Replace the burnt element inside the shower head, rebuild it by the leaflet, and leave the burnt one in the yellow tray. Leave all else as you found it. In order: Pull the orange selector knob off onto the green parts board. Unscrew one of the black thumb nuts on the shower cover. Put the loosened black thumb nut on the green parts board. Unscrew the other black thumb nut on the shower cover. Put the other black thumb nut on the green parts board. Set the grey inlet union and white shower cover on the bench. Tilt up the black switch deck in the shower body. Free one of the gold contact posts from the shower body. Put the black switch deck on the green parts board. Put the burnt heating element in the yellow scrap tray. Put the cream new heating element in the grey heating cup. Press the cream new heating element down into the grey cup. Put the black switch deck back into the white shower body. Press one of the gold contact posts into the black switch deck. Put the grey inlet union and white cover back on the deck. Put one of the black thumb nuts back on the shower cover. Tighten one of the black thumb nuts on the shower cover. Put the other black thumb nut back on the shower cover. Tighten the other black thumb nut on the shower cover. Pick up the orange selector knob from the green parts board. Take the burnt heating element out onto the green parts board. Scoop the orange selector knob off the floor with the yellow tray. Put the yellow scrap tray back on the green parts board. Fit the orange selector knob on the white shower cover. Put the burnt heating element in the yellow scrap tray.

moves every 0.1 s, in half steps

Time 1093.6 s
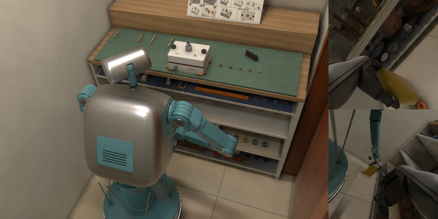C548 R464894532493600505422491562026t515526625i521567625m504567625e545828476 L382957581488599508464503407096t515508624i521395624m504396627e371848520

L498498495
L499498497
L499498497
hold
hold
L500498500
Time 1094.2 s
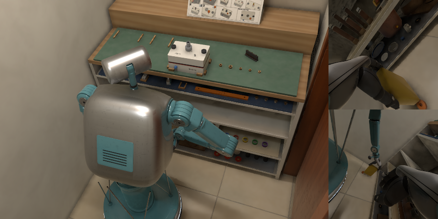C548 R464894532493600505422491562026t515526625i521567625m504567625e545828476 L382956580488599508464503407096t515508624i521396624m504396627e370848518

hold
hold
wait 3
L501500503
hold
L500500504
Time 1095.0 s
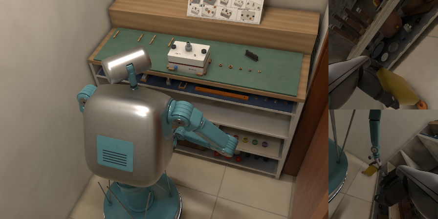C548 R464894532493600505422491562026t515526625i521567625m504567625e545828476 L382956580488599508463503407096t515508624i521396624m504396627e370848518

L500500504
hold
hold
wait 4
L500502500
hold
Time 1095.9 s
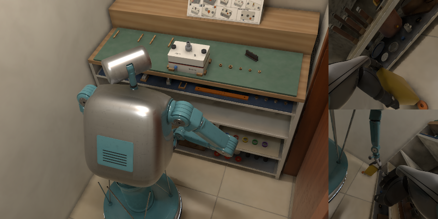C548 R464894532493600505422491562026t515526625i521567625m504567625e545828476 L382957581488599508463503407096t515508624i521396624m504396627e370848519

L501502503
hold
L502502501
hold
L499502497
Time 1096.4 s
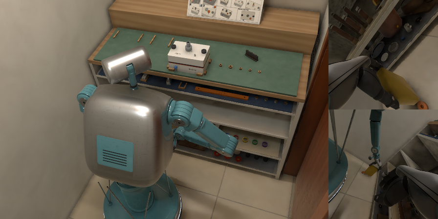C548 R464894532493600505422491562026t515526625i521567625m504567625e545828476 L382957581488599508463503407096t515508624i521396624m504396627e371848520

L498504499t498476503i500510502m501516501
hold
hold
L500502500
L500504500
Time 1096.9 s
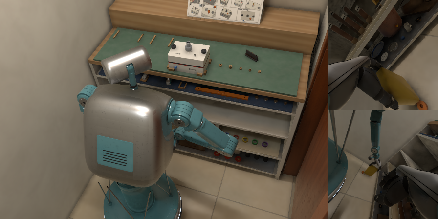C548 R464894532493600505422491562026t515526625i521567625m504567625e545828476 L382958581488599508463503407096t513507624i521396624m505396627e371848521

L500504500t501476503
L500500500
Lt503477503m500517500
hold
hold
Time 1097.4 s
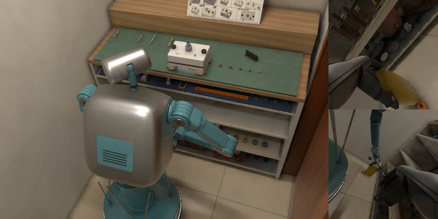C548 R464894532493600505422491562026t515526625i521567625m504567625e545828476 L382958581488599508463503407096t514507624i521396624m504396626e371848521

hold
hold
hold
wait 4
L501502503
hold
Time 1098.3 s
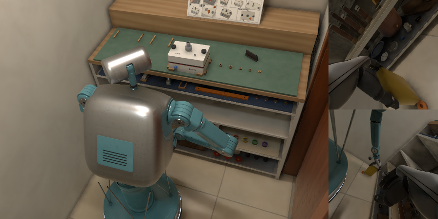C548 R464894532493600505422491562026t515526625i521567625m504567625e545828476 L382958581488599508463503407096t514507624i521396624m504397626e371848521

L501500503
hold
hold
L501500503
hold
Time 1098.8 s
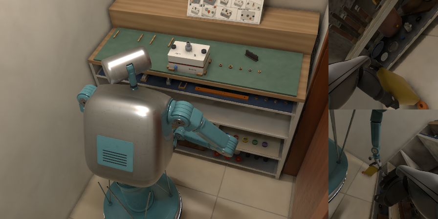C548 R464894532493600505422491562026t515526625i521567625m504567625e545828476 L382958582488599508463503407096t515507624i521396624m504396626e371848522

L501502503
L502502501
L502502501
hold
L500500500
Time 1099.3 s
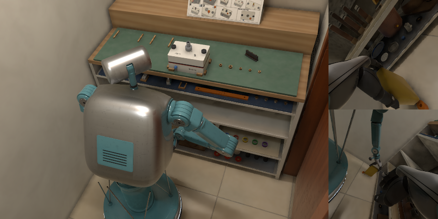C548 R464894532493600505422491562026t515526625i521567625m504567625e545828476 L383958582488599508463503407096t515507624i521396624m504396626e372848523

L501500503
hold
L501502503
hold
L501500503
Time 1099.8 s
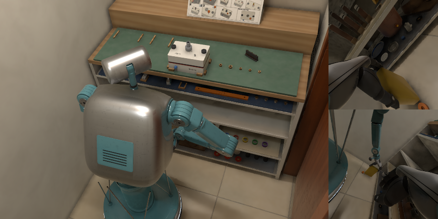C548 R464894532493600505422491562026t515526625i521567625m504567625e545828476 L383958583488599508463503407096t515507624i521396624m504396626e372848524

hold
hold
hold
L500496500
L500494500
L500492500
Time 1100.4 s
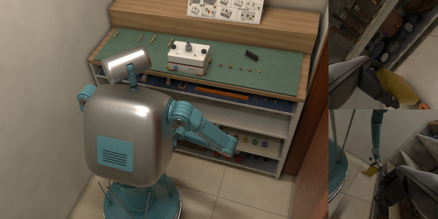C548 R464894532493600505422491562026t515526625i521567625m504567625e545828476 L383957583488599508464503407096t515507624i521396624m504396626e372848523

L501492498
L500494496
L496496494
L495498491
L495498491
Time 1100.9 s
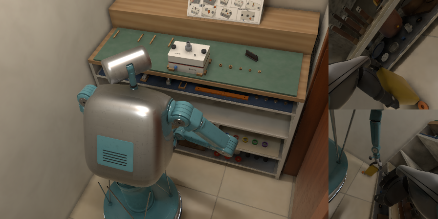C548 R464894532493600505422491562026t515526625i521567625m504567625e545828476 L382956581488599508464503407096t515507624i521396624m504396626e370848520

L495498491
L495500493
hold
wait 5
L502500501
L502502501
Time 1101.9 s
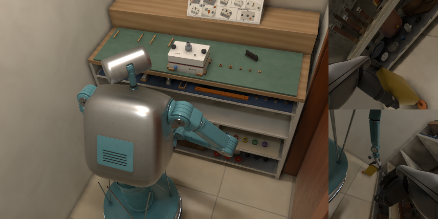C548 R464894532493600505422491562026t515526625i521567625m504567625e545828476 L381956580488599508464503407096t515507624i521396624m504396626e370848519

L500502500
L498502499
L500502500
hold
L502502501
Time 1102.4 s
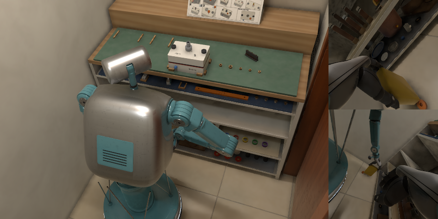C548 R464894532493600505422491562026t515526625i521567625m504567625e545828476 L382957580488599508463503407096t515507624i521396624m504396626e370848519

hold
L501502498
L501502498
L503504499
hold
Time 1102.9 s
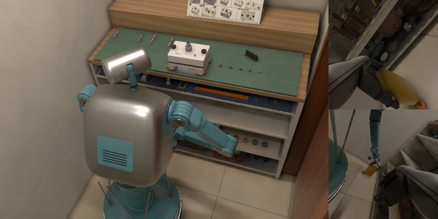C548 R464894532493600505422491562026t515526625i521567625m504567625e545828476 L382958580488599508463503407096t515507624i521396624m504396626e371848520

L500500500
Lt499477503m500516501
L498500499
hold
hold
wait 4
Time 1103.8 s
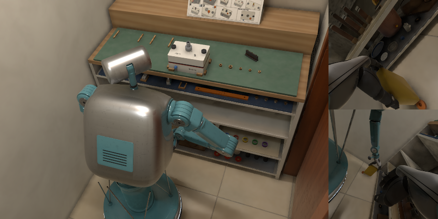C548 R464894532493600505422491562026t515526625i521567625m504567625e545828476 L382957580488599508464503407096t514507624i521396624m504396626e371848520

L501502503
hold
hold
L502500501
L501500503
hold
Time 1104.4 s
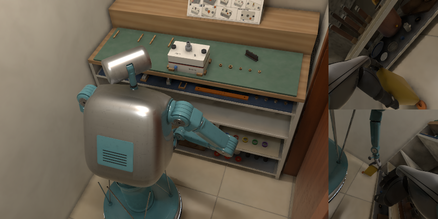C548 R464894532493600505422491562026t515526625i521567625m504567625e545828476 L382958581488599507464502407096t514507624i521396624m504396626e371848521

L501502503
L501502503
L501500503
hold
hold
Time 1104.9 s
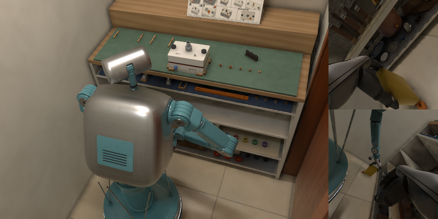C548 R464894532493600505422491562026t515526625i521567625m504567625e545828476 L382958581488599507464502407096t514507624i521396624m504396627e371848521

hold
hold
hold
Lt502477503i499509502
hold
hold
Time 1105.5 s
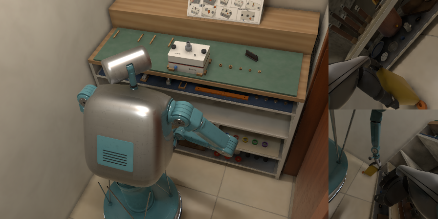C548 R464894532493600505422491562026t515526625i521567625m504567625e545828476 L382958581488599507464502407096t515507624i521396624m504397627e371848521

hold
L501500503
hold
L501502503
L501502503
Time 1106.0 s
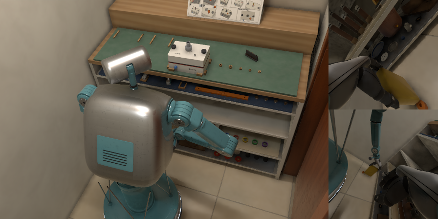C548 R464894532493600505422491562026t515526625i521567625m504567625e545828476 L382958582488599508463503407096t515507624i521396623m504396627e371848522

hold
L502500501
hold
L502502501t499477503
L501502503
